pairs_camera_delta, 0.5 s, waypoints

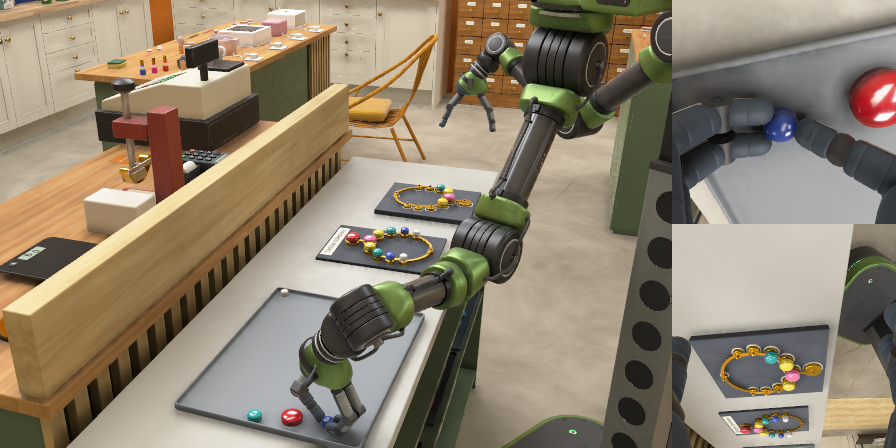R 391 -295 2173, -8 98 17, 95 13 -30, 126, tips 0 -75 146, 12 74 147, -12 74 147. L -14 324 1187, 2 92 40, -80 -22 56, 13, tips 0 15 129, 12 -15 130, -12 -15 130. Base. Camera 1608, 0 -91 -41

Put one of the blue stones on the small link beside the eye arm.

R: position x=+0 y=+0 z=+0 rotation rx=-0.1 ry=+0.0 rz=+0.1 | L: position x=+59 y=-23 z=+27 rotation rx=-0.2 ry=-11.7 rz=-5.2 grip=-4 thumb thumb_x=+0 thumb_y=-2 thumb_z=+0 index index_x=+0 index_y=+1 index_z=+0 middle middle_x=+0 middle_y=+1 middle_z=+0 | base forward=+0 left=+0 turn_left=+0.0
